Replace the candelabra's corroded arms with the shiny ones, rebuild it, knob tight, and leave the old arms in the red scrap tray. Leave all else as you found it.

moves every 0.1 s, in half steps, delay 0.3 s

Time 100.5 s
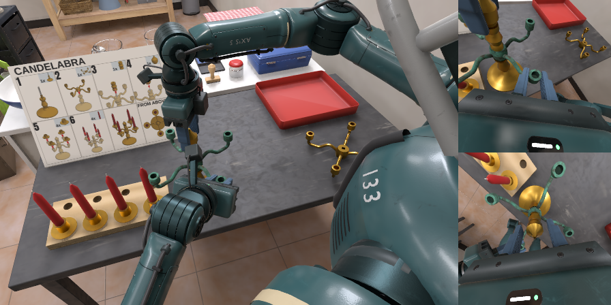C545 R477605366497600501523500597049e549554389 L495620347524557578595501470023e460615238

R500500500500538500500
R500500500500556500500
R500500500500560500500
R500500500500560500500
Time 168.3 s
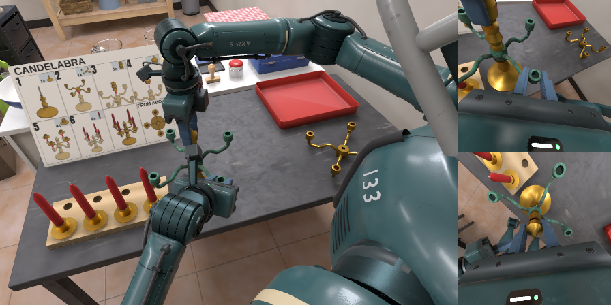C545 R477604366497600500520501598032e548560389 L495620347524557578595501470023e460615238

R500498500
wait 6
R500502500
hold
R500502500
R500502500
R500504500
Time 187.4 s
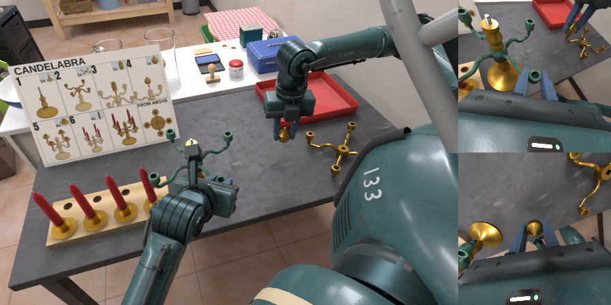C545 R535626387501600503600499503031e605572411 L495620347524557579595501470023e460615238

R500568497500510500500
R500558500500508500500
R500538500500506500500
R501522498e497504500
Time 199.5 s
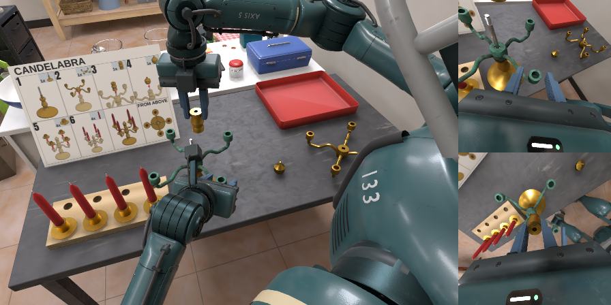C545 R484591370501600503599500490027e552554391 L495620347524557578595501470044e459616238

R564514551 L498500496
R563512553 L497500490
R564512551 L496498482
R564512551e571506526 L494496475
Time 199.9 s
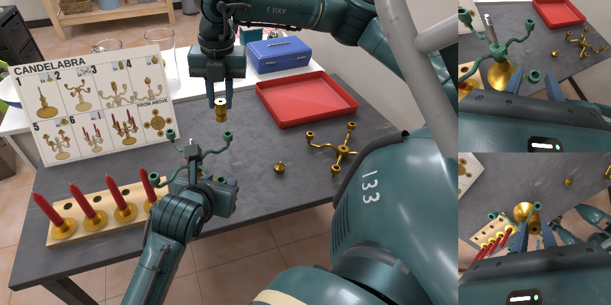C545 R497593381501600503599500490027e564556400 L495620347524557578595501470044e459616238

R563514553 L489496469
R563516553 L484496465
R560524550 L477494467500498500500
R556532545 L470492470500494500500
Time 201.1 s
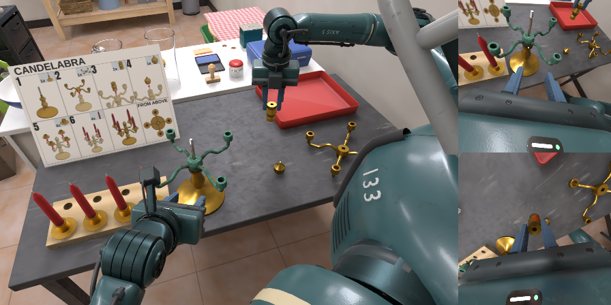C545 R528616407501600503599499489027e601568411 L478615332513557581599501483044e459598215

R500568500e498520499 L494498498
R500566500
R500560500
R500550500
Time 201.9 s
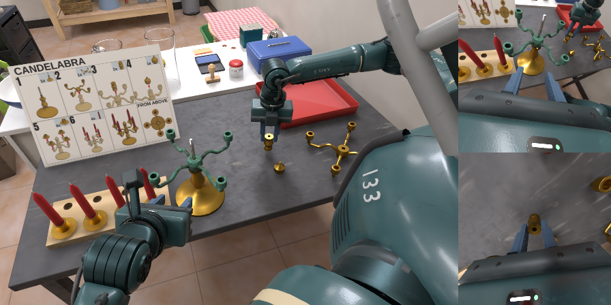C545 R528645407501600503599499489027e601579410 L473613330510557581599501487044e459593212

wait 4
R500502500
R500504500
R500506500
R500506500
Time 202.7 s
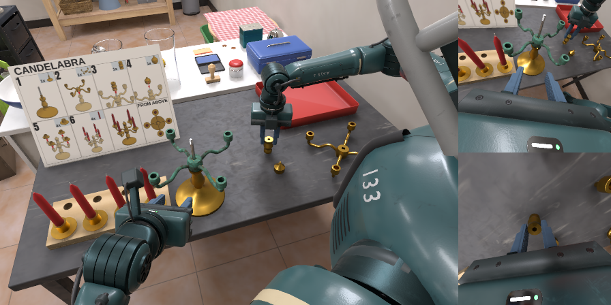C545 R528646407501600503599499489027e601580410 L473613330510557581599501487044e459593212

R500506500
R500506500
R500506500
R500500500
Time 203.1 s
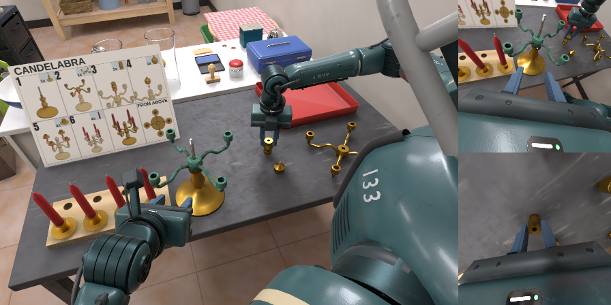C545 R528648407501600503599499489027e601581410 L473613330510557581599501487044e459593212

hold
hold
hold
hold
hold
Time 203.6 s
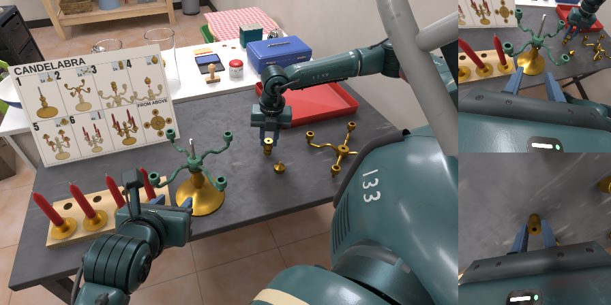C545 R528648407501600503599499489027e601581410 L473613330510557581599501487044e459593212

R500500500500500500520
hold
hold
hold
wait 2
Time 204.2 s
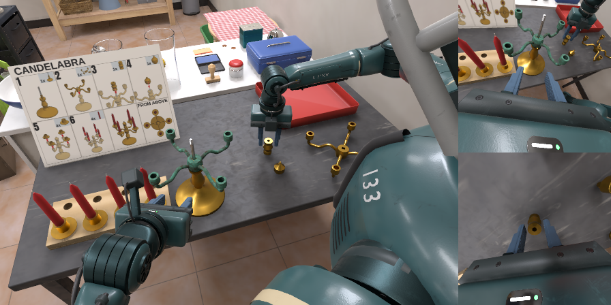C545 R528648407501600503599499489041e601581410 L473613330510557581599501487044e459593212

R500494500
R500486500
R500472500500500500505
R500460500500500500504
R498452499
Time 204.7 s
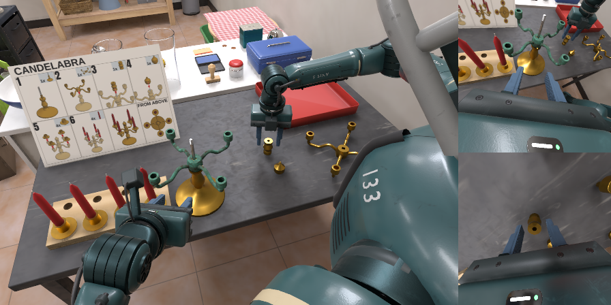C545 R528647407501600503599499490047e601581410 L473613330510557581599501487044e459593212

R495444496
R490430493
R486422489
R484420485500500500500
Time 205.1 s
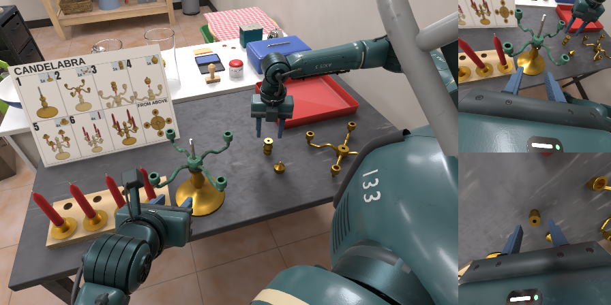C545 R528638407501600503599499490051e602578410 L473613330510557581599501487044e459593212

R484420485500500500504
R480420483
R476424479
R466432472
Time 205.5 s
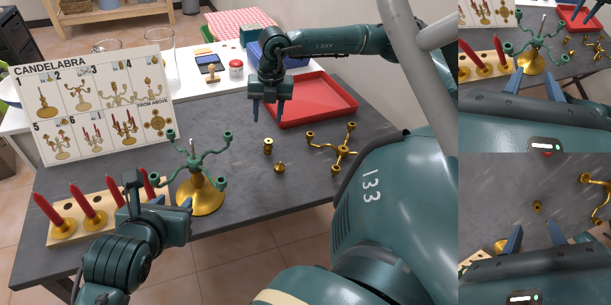C545 R525621405501600503599500490051e599572411 L473613330510557581599501487044e459593212

R458442463
R448456456e441470488
R443470452
R439484451
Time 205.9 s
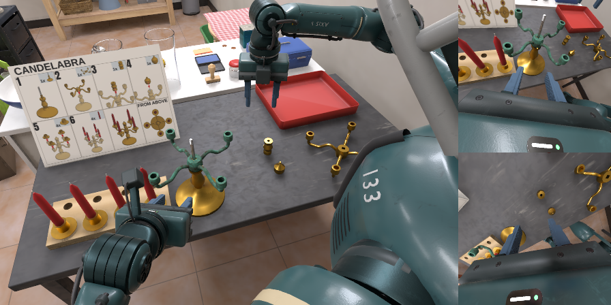C545 R518605399501600503599500490055e592565410 L473613330510557581599501487044e459593212

R437494450
R437498450
R437498450
R437496450
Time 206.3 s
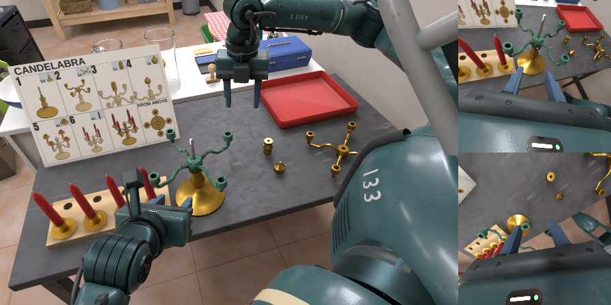C545 R506599388501600503599499490055e578560407 L473613330510557581599501487044e459593212

R439496451
R440498450
R442502451
R450514457
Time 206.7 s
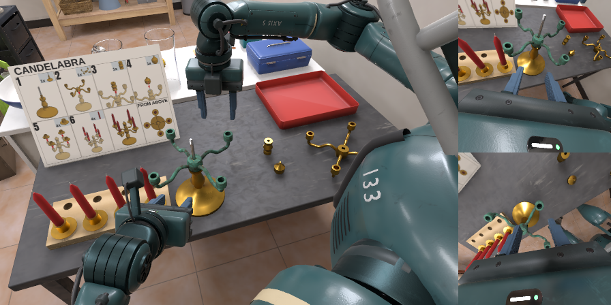C545 R494598379501600503599499489055e563559400 L473613330510557581599501487044e459593212

R461528468
R478540483
R491546496
R498548499
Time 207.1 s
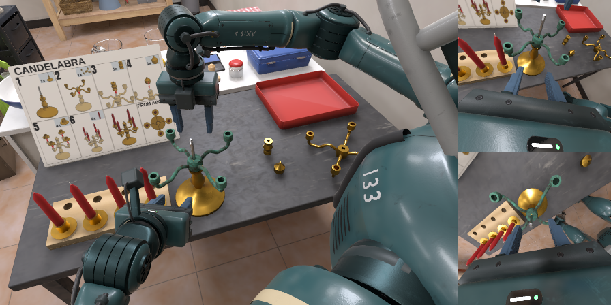C545 R481599368501600503599499489055e550558391 L473613330510557581599501487044e459593212

R502550501
R502550501
R500548500
R500542500
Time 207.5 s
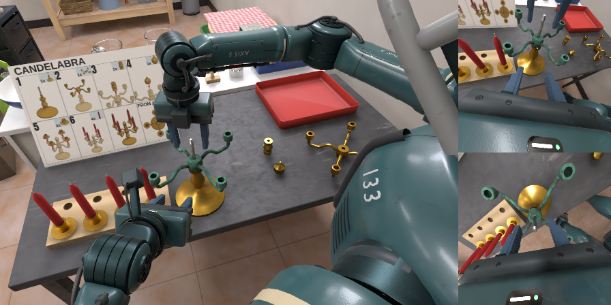C545 R478610366501600503599499489055e548563389 L473613330510557581599501487044e459593212

R501536498
R501526498
R500516500
hold
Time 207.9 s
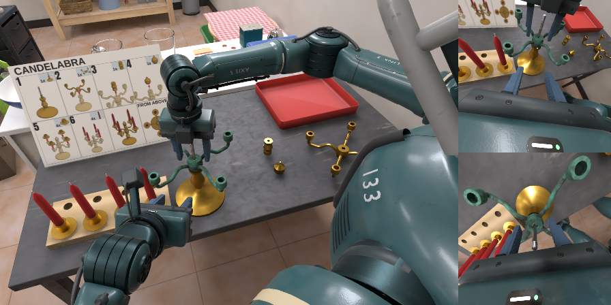C545 R478620366501600503599499489055e548568390 L473613330510557581599501487044e459593212

hold
hold
R500502500500500500503
R500504500500500500494
R501506498
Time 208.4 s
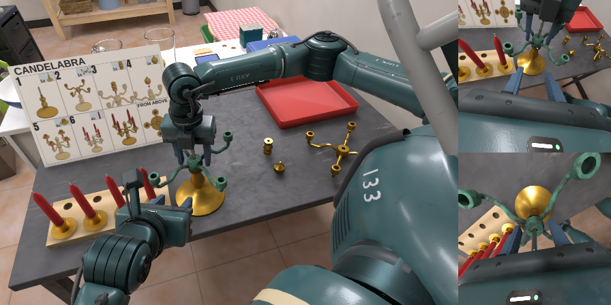C545 R478623366501600503599499489055e548570390 L473613330510557581599501487044e459593212

hold
R500502500
R500502500500500500460
R500502500500500500460
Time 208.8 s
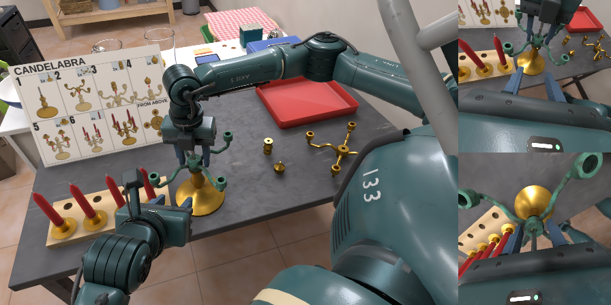C545 R479624366501600503599499490049e548571390 L473613330510557581599501487044e459593212

R500500500500500500460
hold
hold
hold
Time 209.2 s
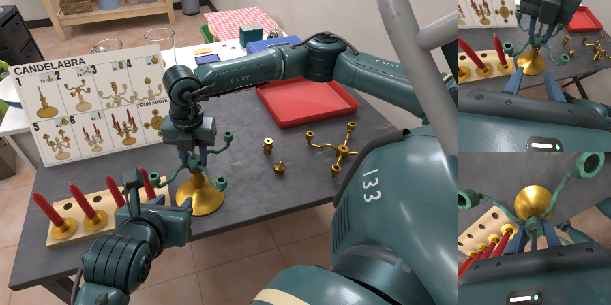C545 R478624366501600503599500489035e548571390 L473613330510557581599501487044e459593212

R500498500
R500496500
R500494500
R500488500
R500484500
R500484500
R500484500
R500480500
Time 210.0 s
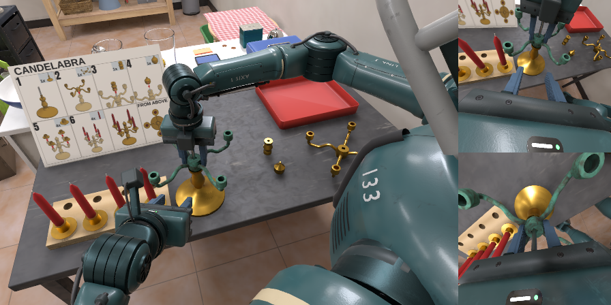C545 R478623366501600503599499489035e548571390 L473613330510557581599501487044e459593212

R500482500
R500484500
R500486500
R500484500
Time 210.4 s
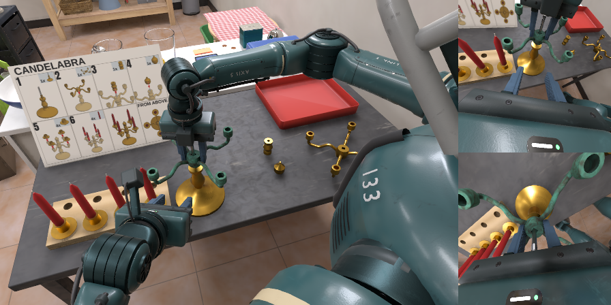C545 R478620366501600503599499489035e548569390 L473613330510557581599501487044e459593212

R501484498
R501486498
R500486500
R500484500
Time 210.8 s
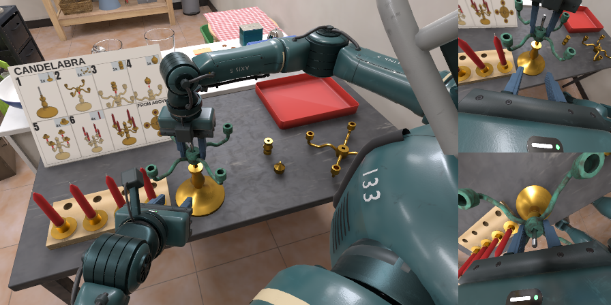C545 R478618366501600503599499489035e548568390 L473613330510557581599501487044e459593212

R500484500
R500486500
R500486500
R501486498
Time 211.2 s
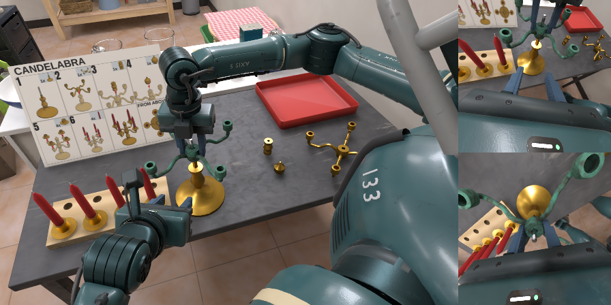C545 R478616366501600503599499489035e548566390 L473613330510557581599501487044e459593212

R501486498
R500484500
R500484500
R500486500
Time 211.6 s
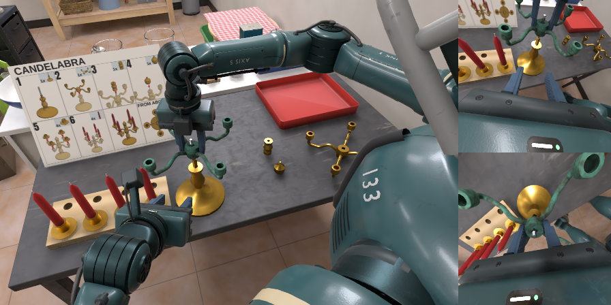C545 R479613366501600503599499490035e548565390 L473613330510557581599501487044e459593212

R500486500
R500484500
R501484498
R501486498
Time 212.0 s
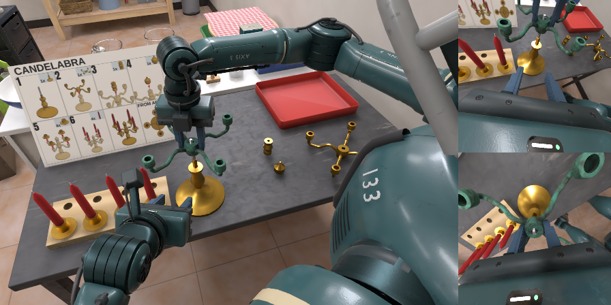C545 R478611366501600503599499489035e548564390 L473613330510557581599501487044e459593212

R500486500
R500486500
R500484500
R500484500
